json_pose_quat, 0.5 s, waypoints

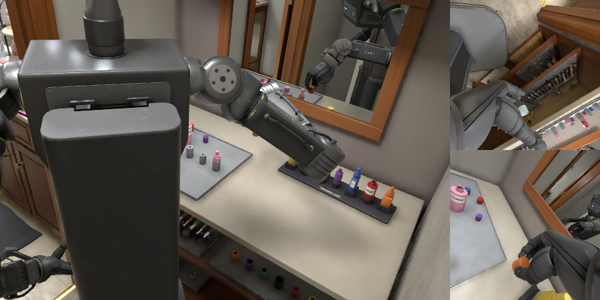R 390 -462 977, 1 1 -100, 94 -35 0, 15, tips 13 25 104, 19 51 105, 4 53 105, -8 36 47, -18 35 43. L 146 114 815, 64 -73 22, -5 25 97, 81, tips 13 10 103, 18 -89 104, 3 -90 105, -11 -90 102, -24 -88 86. Base. Camera -620 -2 1621, 78 -28 -56, -28 -96 8
{"right": {"position": [0.390, -0.462, 0.977], "rotation": [0.001, -0.823, -0.569, -0.005], "gripper": 0.015, "thumb": [0.013, 0.025, 0.104], "index": [0.019, 0.051, 0.105], "middle": [0.004, 0.053, 0.105], "ring": [-0.008, 0.036, 0.047], "little": [-0.018, 0.035, 0.043]}, "left": {"position": [0.146, 0.114, 0.815], "rotation": [0.748, 0.568, 0.255, 0.230], "gripper": 0.081, "thumb": [0.013, 0.010, 0.103], "index": [0.018, -0.089, 0.104], "middle": [0.003, -0.090, 0.105], "ring": [-0.011, -0.090, 0.102], "little": [-0.024, -0.088, 0.086]}, "base": [0.000, 0.000, 0.000]}

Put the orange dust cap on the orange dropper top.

{"right": {"position": [0.291, -0.573, 0.975], "rotation": [0.000, -0.888, -0.461, 0.001], "gripper": 0.000, "thumb": [0.012, 0.044, 0.097], "index": [0.018, 0.044, 0.102], "middle": [0.004, 0.043, 0.101]}}
